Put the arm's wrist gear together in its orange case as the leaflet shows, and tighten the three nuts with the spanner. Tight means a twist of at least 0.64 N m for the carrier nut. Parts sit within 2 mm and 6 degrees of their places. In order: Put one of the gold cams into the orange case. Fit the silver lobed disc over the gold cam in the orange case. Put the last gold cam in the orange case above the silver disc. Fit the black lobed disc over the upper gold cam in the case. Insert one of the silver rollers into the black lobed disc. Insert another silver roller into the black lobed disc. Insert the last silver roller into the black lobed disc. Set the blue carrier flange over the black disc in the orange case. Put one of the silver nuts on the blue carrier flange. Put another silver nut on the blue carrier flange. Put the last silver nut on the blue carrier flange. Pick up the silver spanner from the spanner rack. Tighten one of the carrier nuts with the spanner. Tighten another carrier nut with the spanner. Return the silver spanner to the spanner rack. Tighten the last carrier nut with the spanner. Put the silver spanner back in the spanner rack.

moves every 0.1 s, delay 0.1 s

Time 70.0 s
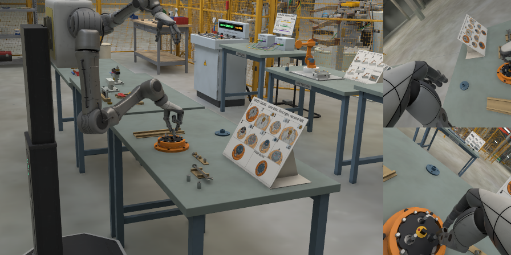C517 R485664794502600501593498538002t516538634i517563635m507548569r489545562e406636718 L470573891500600500411500546104t509510633i525388635m506387635r489387631e379559942

Rt499507498
R499500499t499507498
R499502499500500499500t499507498
R499507499t499507498
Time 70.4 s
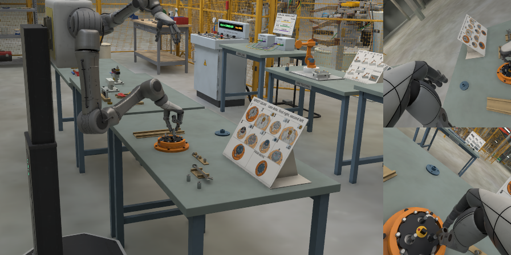C517 R484665794502600501593498538002t516538634i517563635m507548569r489545562e406636718 L470573891500600500411500546104t509510633i525388635m506387635r489387631e379559942

R499513499t499507498
R499516499t499507498
R499516499500500499500t499507498i501492498
R499515499498500498500t499507498
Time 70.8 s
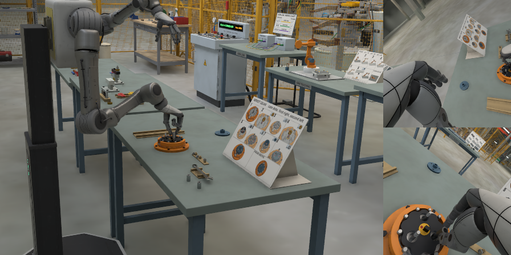C517 R484670794502600501593497538002t516538634i517563635m507548569r489545562e404636717 L470573891500600500411500546104t509510633i525388635m506387635r489387631e379559942

R499514499496500498500t499507498
R499508499t499507498
Rt499507498
Rt499507498
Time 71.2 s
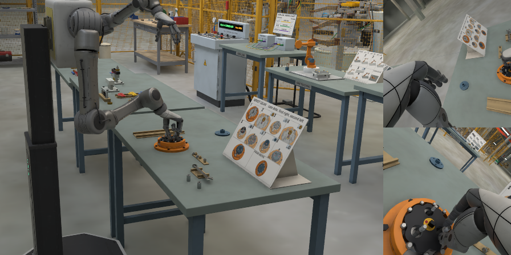C517 R484675794504600497592497538002t516538634i517563636m507548569r489545562e403637718 L470573892500600500411500546104t509510633i525388635m506387635r489387631e379559942

Rt499507498 L499499498
Rt499507498
Rt499507498
Rt500503499i501496499
Rt500501500i500499500
Rt500499500i500501500
hold
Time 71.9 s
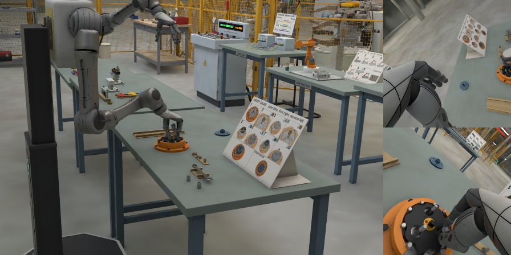C517 R484675794504600497592497538003t516537634i517564636m507548569r489545562e403637718 L470573892500600500411500546104t509510633i525388635m506387635r489387631e379559942

Rt500499500i500501500
Rt500499500i500501500
Rt499495500i499505500m500500501
Rt499496500i499505499m500500502r500499504
